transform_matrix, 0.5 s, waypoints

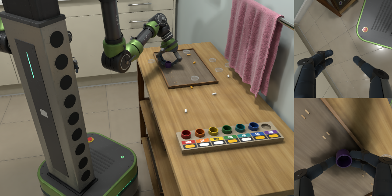R 437 -270 779, 0 3 -100, -16 99 3, 29, tips 0 -23 130, 12 23 131, -12 23 131. L 189 237 687, 34 5 -94, -93 -14 -34, 49, tips 0 34 146, 12 -33 147, -12 -33 147. Base. Camera -733 -982 1482, 67 49 -55, 58 -81 -3
right matrix: -0.988 -0.157 -0.004 0.437 -0.157 0.987 0.031 -0.270 -0.001 0.031 -1.000 0.779; gripper: 0.029; thumb: 0.000 -0.023 0.130; index: 0.012 0.023 0.131; middle: -0.012 0.023 0.131
left matrix: 0.146 -0.930 0.338 0.189 -0.989 -0.137 0.051 0.237 -0.001 -0.342 -0.940 0.687; gripper: 0.049; thumb: 0.000 0.034 0.146; index: 0.012 -0.033 0.147; middle: -0.012 -0.033 0.147
base: 0.000 0.000 0.000

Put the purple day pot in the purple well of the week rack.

right matrix: -0.988 -0.157 -0.004 0.437 -0.157 0.987 0.030 -0.270 -0.001 0.031 -1.000 0.780; gripper: 0.012; thumb: 0.000 -0.017 0.127; index: 0.012 0.019 0.129; middle: -0.012 0.019 0.129
left matrix: 0.146 -0.929 0.339 0.189 -0.989 -0.137 0.050 0.236 0.000 -0.343 -0.939 0.687
base: 0.000 0.000 0.001
